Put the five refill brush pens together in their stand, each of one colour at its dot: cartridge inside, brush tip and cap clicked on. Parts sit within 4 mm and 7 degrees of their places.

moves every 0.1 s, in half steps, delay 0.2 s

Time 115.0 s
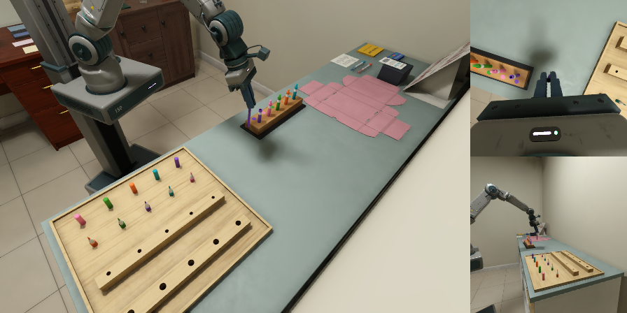C547 R515617408533594492463505407007e427524462

R541488593501488499500e508504541
R532494577500492500500
R520504552500496500500
R511510530
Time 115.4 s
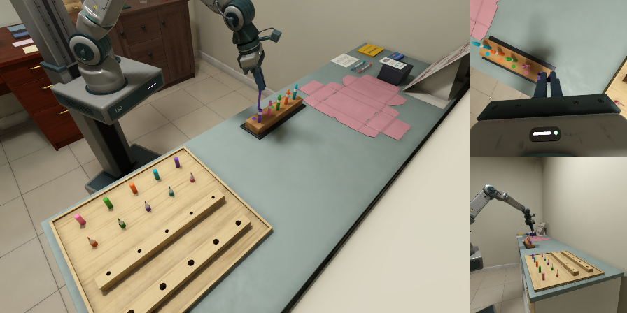C547 R524614427533594495472505404007e429524470

R504508513
hold
R500500500
hold
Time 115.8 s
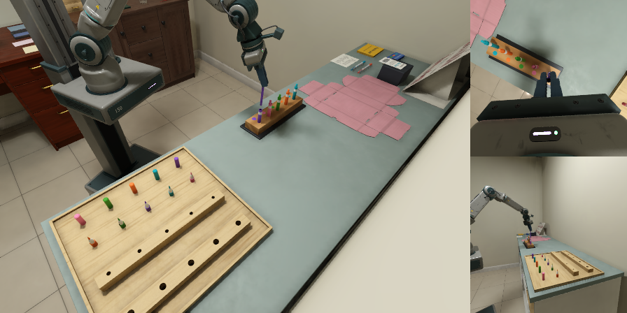C547 R526616432534594495473505404007e430525472

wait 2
R500512500
R499526501
R499528501
R499520501
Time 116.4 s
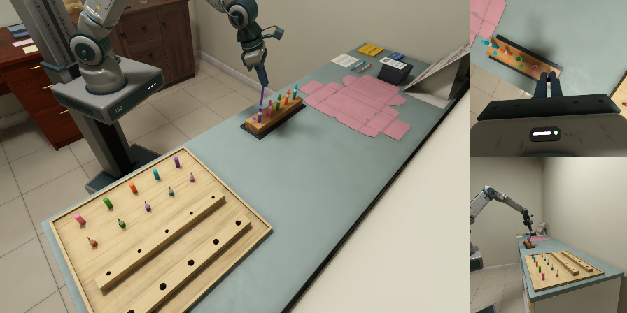C547 R526618432534594495473505404007e431525472

R501514501
R501512501
R501508501
hold
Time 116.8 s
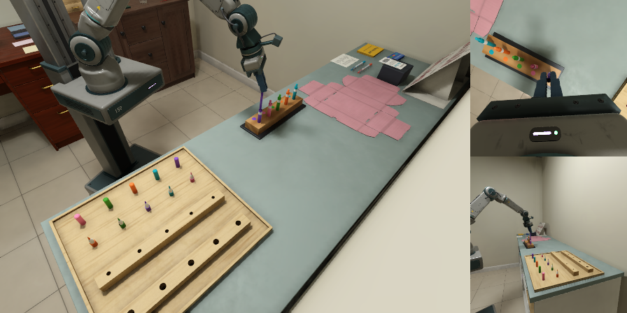C547 R526622432534594495472505404007e432526472

hold
hold
R499518499
R499538499
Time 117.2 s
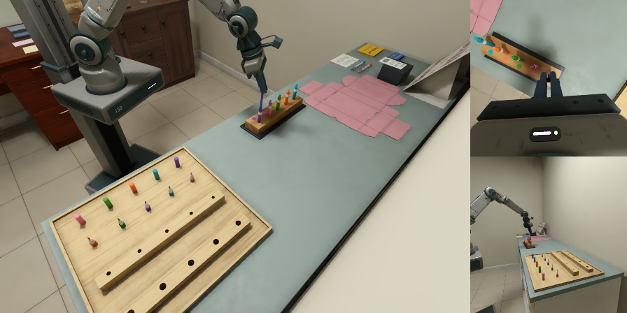C547 R526622432534594495472505404007e432527472

R500556500
R500562503
R499558501
R500548500
